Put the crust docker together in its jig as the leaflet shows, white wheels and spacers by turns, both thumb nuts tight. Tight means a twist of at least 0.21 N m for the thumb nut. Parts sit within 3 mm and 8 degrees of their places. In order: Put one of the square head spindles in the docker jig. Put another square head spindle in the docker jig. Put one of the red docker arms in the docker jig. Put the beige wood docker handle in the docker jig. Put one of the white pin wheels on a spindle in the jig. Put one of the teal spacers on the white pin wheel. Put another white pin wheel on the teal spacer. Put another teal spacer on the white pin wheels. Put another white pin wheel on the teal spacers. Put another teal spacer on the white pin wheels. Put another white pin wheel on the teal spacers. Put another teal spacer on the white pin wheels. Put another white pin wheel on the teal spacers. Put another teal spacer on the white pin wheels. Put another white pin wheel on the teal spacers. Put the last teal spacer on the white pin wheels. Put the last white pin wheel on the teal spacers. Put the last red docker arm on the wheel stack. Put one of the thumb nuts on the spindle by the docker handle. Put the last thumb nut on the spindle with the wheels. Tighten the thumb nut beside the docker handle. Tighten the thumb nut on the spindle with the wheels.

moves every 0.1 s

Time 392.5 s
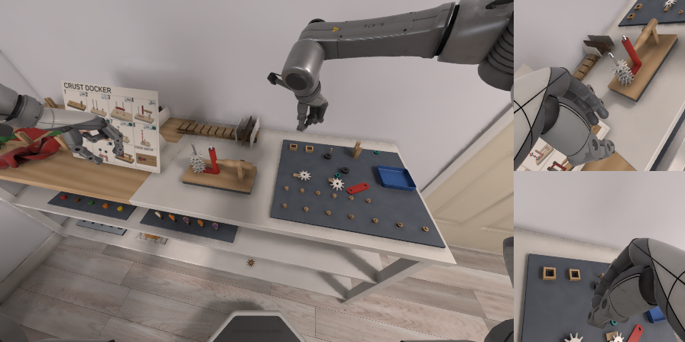C545 R536588385498600498568503573000t519544623i520558625m506547580r489543571e595515325 L399584346501600500439500421030t515472635i526426636m507426635r489456571e352521248 E500546

R449499495500490501500t501506498i501494497m500500497r500500497
R450499495499490501500t501508497i501493496
R450499495500491501500t501507498m500500496r500500497
R450500495500491501500m500500497r500500497
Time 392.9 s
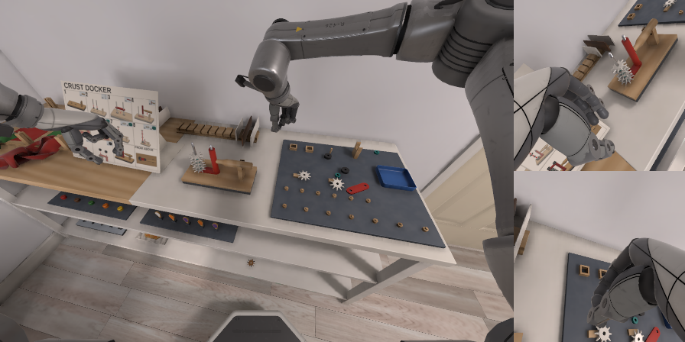C545 R515588383498600497558504581000t519546622i519557624m507547576r489543568e581515330 L399584346500600500439500421030t515472635i526426636m507426635r489456571e352521248 E500546

R450499495500491501500m500500497r500500497
R450499495500491502500m500500497r500500497
R451499494500491502500m500500497r500501497
R451499494500491501500m500500497r500501497
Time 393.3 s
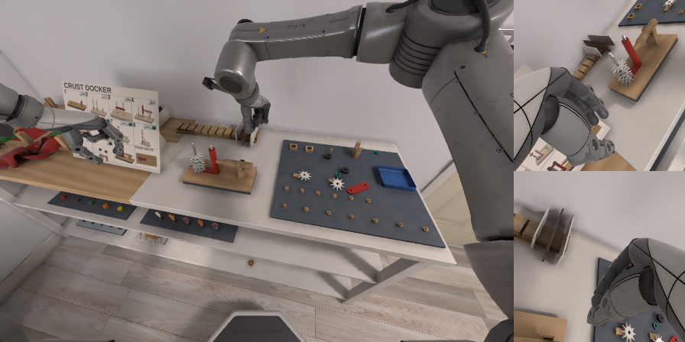C545 R493588381497600495547506588000t519546622i519557624m507547573r489544564e566516333 L399584346500600500439500421030t515472635i526426636m507426635r489456571e352521248 E500546

R451498494500491501500m500500497r500501497
R451499494500491501500m500500497r500501497
R451500494500490502500m500501497r500501498
R451499495501490502500r500501499
